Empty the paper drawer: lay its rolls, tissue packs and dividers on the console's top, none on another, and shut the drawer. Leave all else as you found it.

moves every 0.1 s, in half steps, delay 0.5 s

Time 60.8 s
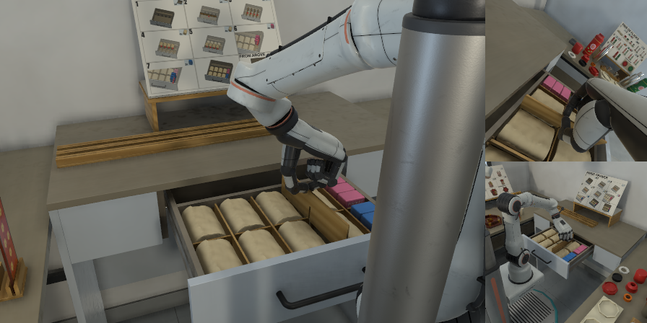C526 R538613444500600499594500535000t524556655i527575657m510564590r485561580l469560572e560513346

R502462499
R502460499
R502460499
R500462500
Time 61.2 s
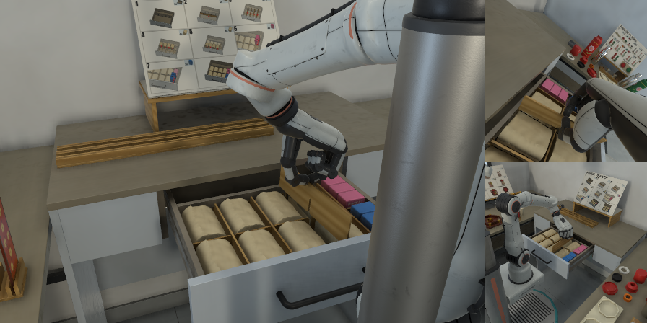C526 R538608444500600499594500535000t524556655i527575657m510564590r485561580l469560572e561513345

R502462499
R502462499
R502462499
R500464500
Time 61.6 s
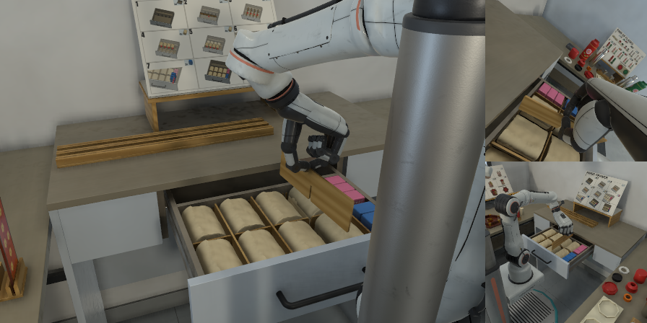C526 R538600444500600499594500535000t524556655i527575657m510564590r485561580l469560572e562513343

R501470502
R502476499500500500500
R502488499
hold
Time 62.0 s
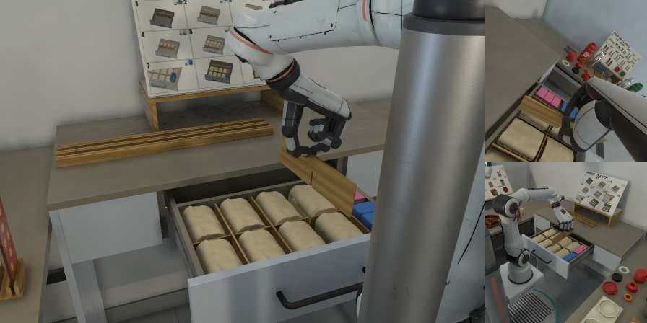C526 R538591444500600499594500535000t524556655i527575657m510564590r485561580l469560572e563513341

hold
hold
R505498507502496499500
R511496517502492499500
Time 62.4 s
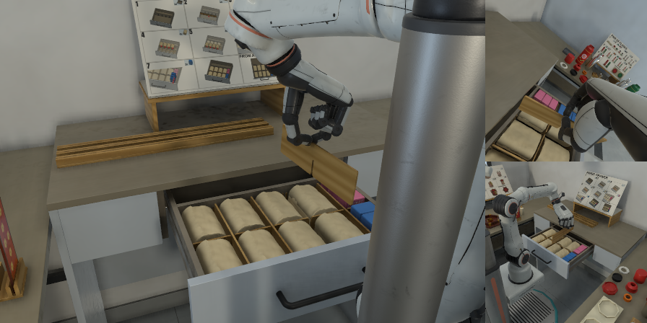C526 R538585444500600499594500534000t524556655i527575657m510564590r485561580l469560572e563513341

R521496532504484500500
R531496546508476499500
R539494555511470500500
R541492561511466500500
R543494565513464499500
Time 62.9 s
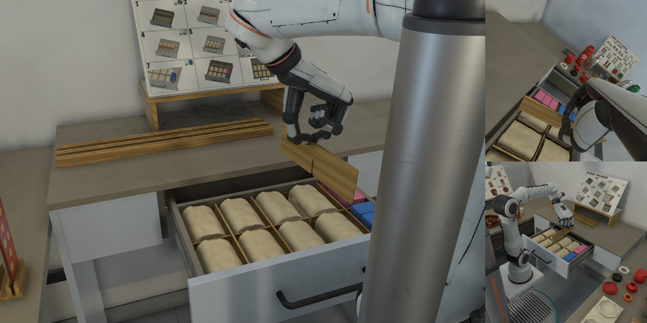C526 R538585445500600500593500536000t524556655i527575657m510564590r485561580l469560572e564513341

R541496566514464499500
R539494566514466499500
R539494566514466499500
R541496566514464499500
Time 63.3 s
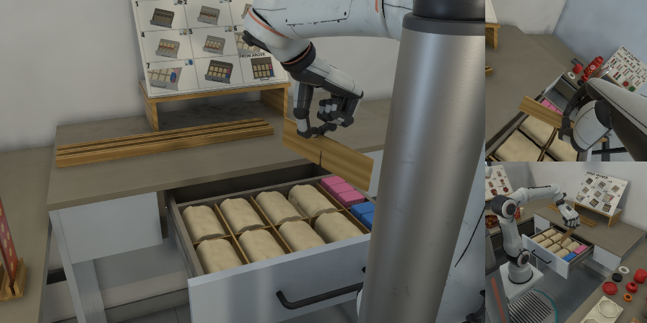C526 R544584455500600504586498551000t524556655i527575657m510564590r485561580l469560572e564514338

R543494565514464499500
R545494566517466500500
R544496567517466500500
R538496563517468500500
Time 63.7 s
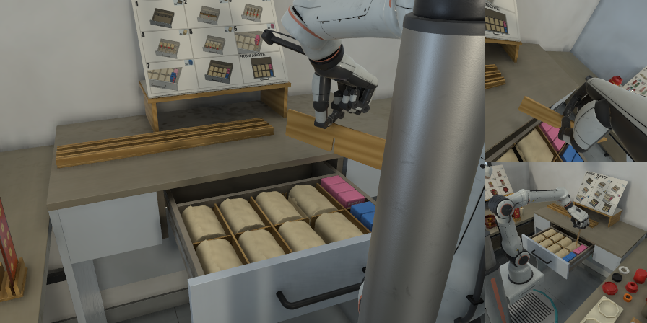C526 R553583470499599510569494572000t524556655i527575657m510564590r485561580l469560572e562514336

R533496562517472500500
R524498560519478499500
R516502556521482498500
R511504554521484498500
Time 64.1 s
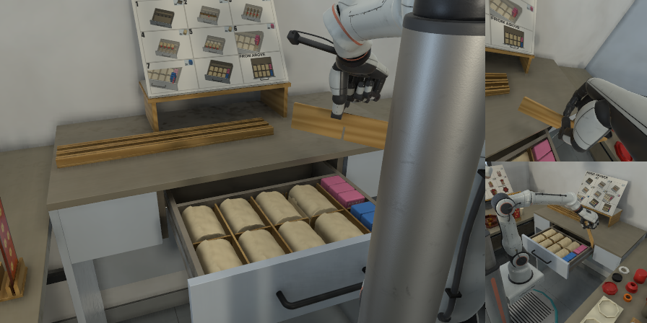C526 R562583485495598517547487587000t524556655i527575657m510564590r485561580l469560572e559513340

R507504545519488499500
R505506535514492499500
R501506530514494499500
R499504530515494500500
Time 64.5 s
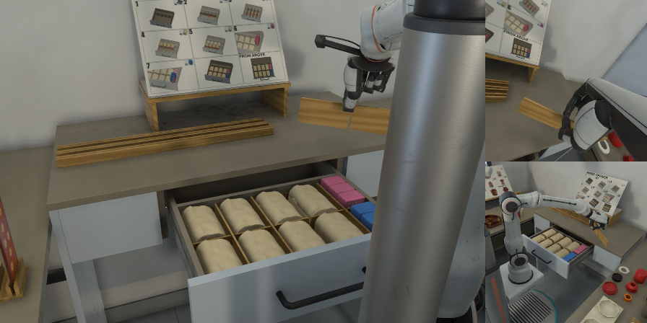C526 R568583499491596525526478594000t524556655i527575657m510564590r485561580l469560572e558513349

R499504530513492501500
R502504532513492499500
R502504532513494499500
R501504530513494499500
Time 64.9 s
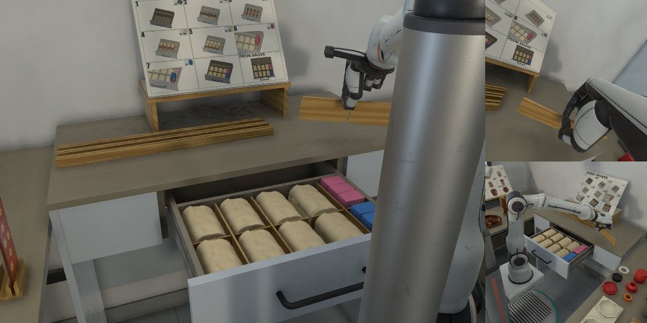C526 R569584510490593535516467593000t524556655i527575657m510564590r485561580l469560572e559513356

R501504530513492499500
R502502533513492499500
R504504543515490500500
R503508551519488499500
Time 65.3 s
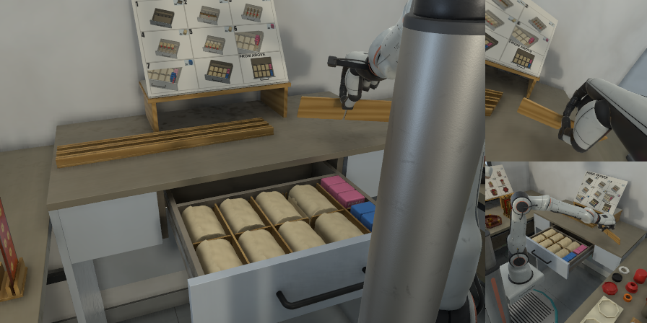C526 R570585517488590543510458590000t524556655i527575657m510564590r485561580l469560572e561514362

R505510561523486497500
R505510571527484498500
R505512578528482500500
R500514582525484499500
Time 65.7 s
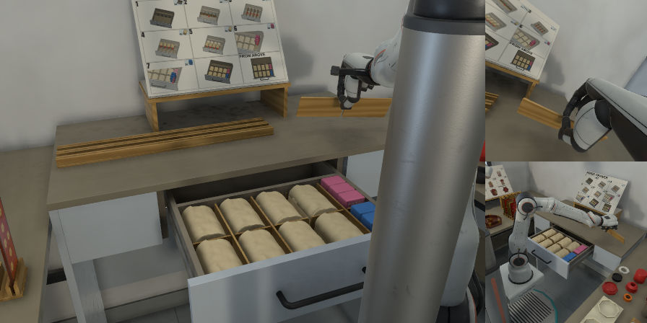C526 R570586525487586549505451587000t524556654i527575657m510564590r485561580l469560572e562515369

R491512581522486500500
R480510581517490500500
R474506581511496500500
R466502582t502509496m500500499
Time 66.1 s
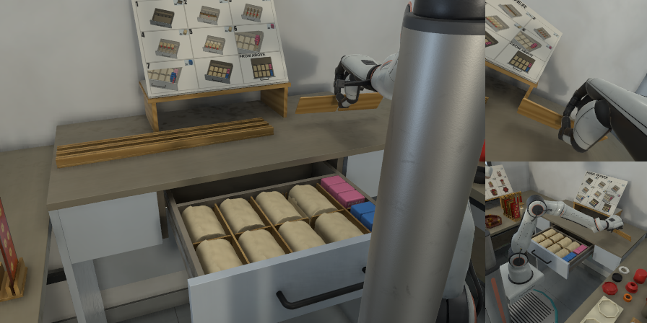C526 R570588539482578560495438579000t524556654i527575657m510564590r485561580l469560572e566520382

R463502581504500500500
R465502580
R467500580
R466500576
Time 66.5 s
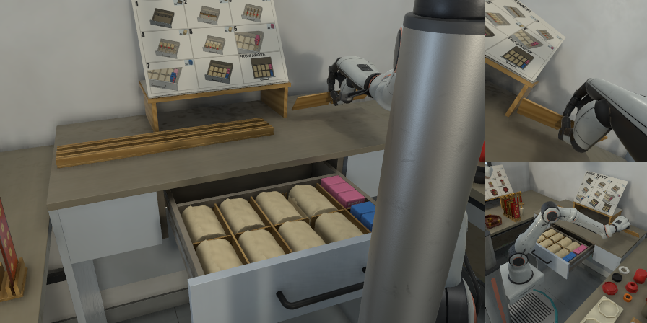C526 R569591558476569568486428568000t524556654i527575657m510564590r485561580l469560572e571530400

R469502568
R475502557
R482500546
R487500533
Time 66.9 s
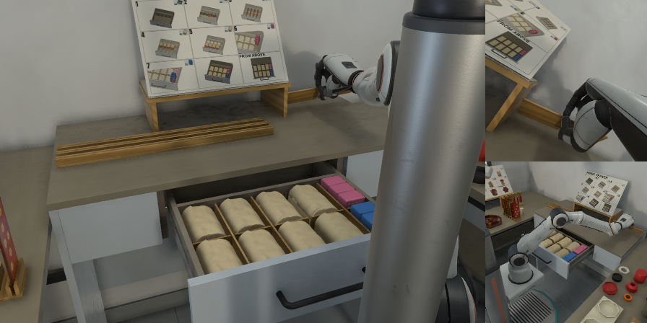C526 R562593576475568569485427567000t524556655i527575657m510564589r485561580l469560572e570542414

R489498522
R493498514
R495498509
hold
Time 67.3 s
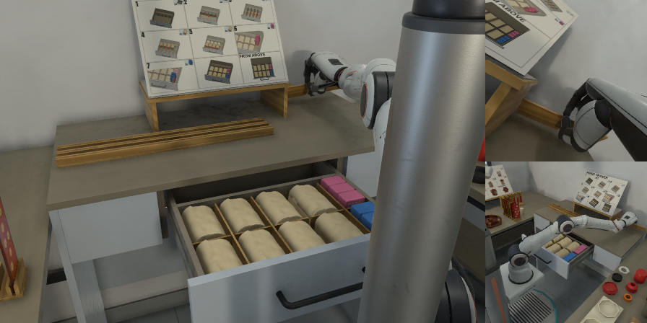C526 R555594591475568569485427567000t524556655i527575657m510564589r485561580l469560572e568557425

R500496500
hold
hold
hold
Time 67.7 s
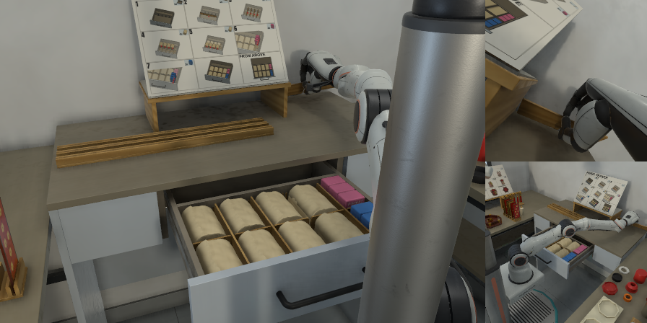C526 R553595597475568569486427567000t524556655i527575657m510564589r485561580l469560572e568565429

hold
R499494496
hold
hold
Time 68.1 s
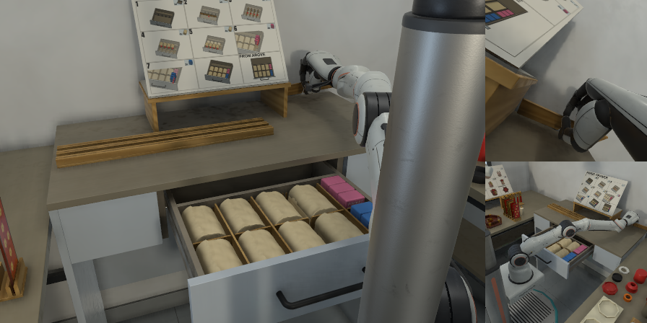C526 R553595598476567570486426566000t524556655i527575657m510564589r485561580l469560572e567566430

R499498496
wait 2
R501500497
R501504497
R501506497
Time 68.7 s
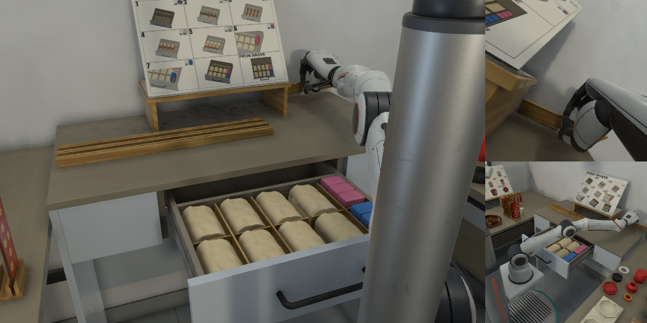C526 R553595598476567570486426566000t524556655i527575657m510564589r485561580l469560572e567566430

R499508498
R499508498
R501506497
R502504499
R502506499
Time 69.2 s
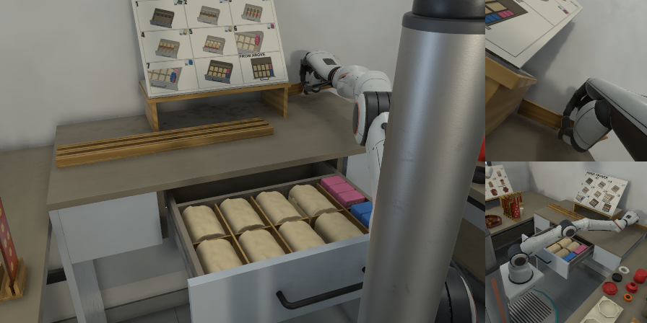C526 R553595598476567570486426566000t524556655i527575657m510564589r485561580l469560572e567566430

R499508498
R501506497
hold
hold
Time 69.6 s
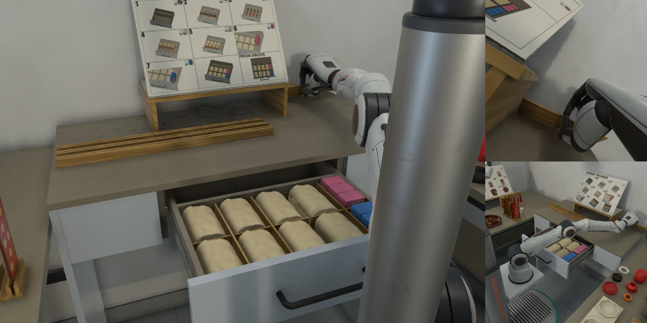C526 R553597598476567570486426566000t524556655i527575657m510564589r485561580l469560572e568567430

hold
R499500498t502505498i501495497
R499504498t500501500i500499500l500500501
R500504494t500499500i500501500l500500501
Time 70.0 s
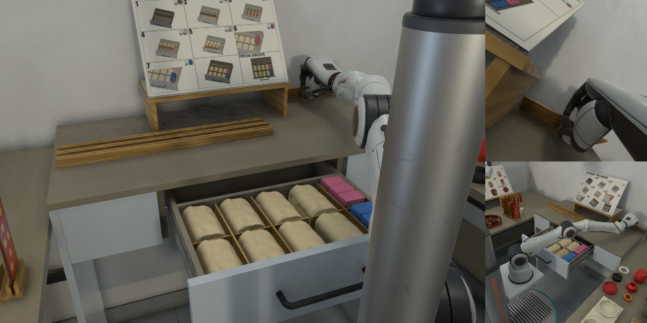C526 R554599598475567570486426566000t524556655i527575657m510564589r485561580l469560572e568568431

R502502488t500498500i500502500l501500500
R503498486t500497500i500503500l501500500
R505498485t500497500i500503500
R505498481t500494500i499507500m500499505r500499502l501498503
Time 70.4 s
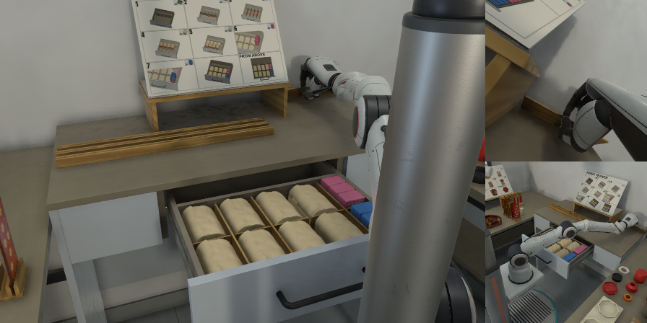C526 R554600598476567570486426566000t525556655i527575657m510564589r485561580l469560572e568568431

R508492476t500496500m499499508r500499505l500499504
R510484466m499499508r500498505l501497507
R512476459i499502500m499500509r500498509l501499504
R515472455498500501500m500500503
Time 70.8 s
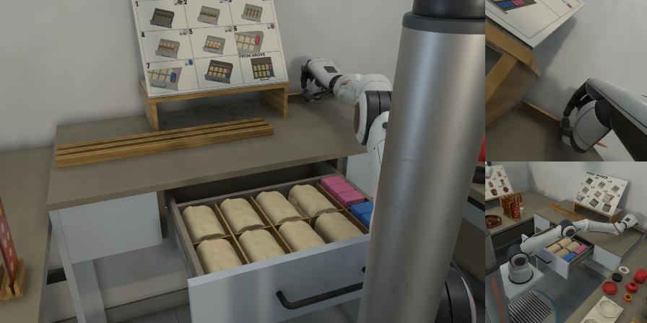C526 R554601596476567570486426566000t525553655i527578657m510564589r485561580l469560572e568566430

R515472455m500500503r500499507l500500502
R515472455m500500503r500500503
R514474458m500499505r500500502l500500502
R507484474m500500503l501500502
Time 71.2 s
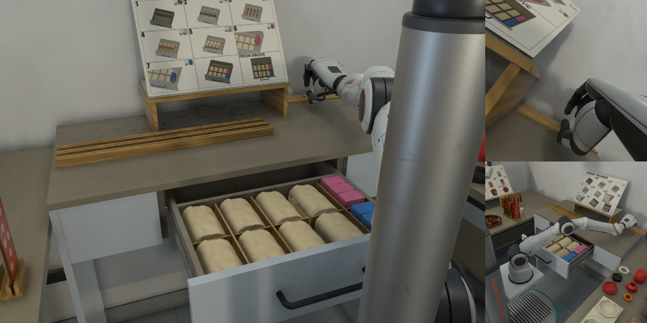C526 R557599591476567570486426566003t525549655i526584657m509562597r485559585l469557578e569559426

R502494488m500500502l501500502
Rl501500502
Rl500499502
R500498496t500502500i500497500l501499502
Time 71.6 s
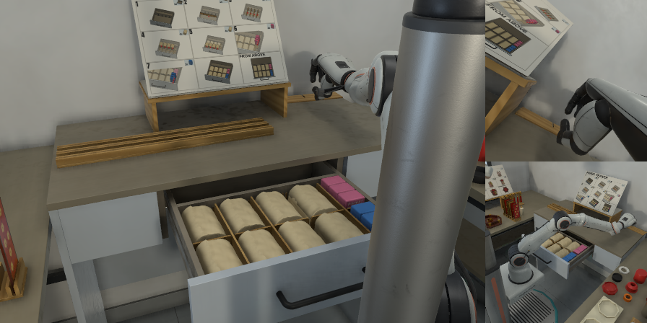C526 R560593581476567571487426566003t525549655i525585657m509562602r486557593l469557581e569547418

R499496487499498498500t500503499i500497499l501499500
R497494475498494494500t500502500i500498500l501500500
R493492455494490491500t500502498i501497498m500501500r500500499
R489492435490488487500t499500500i500499500m500501501r501500500
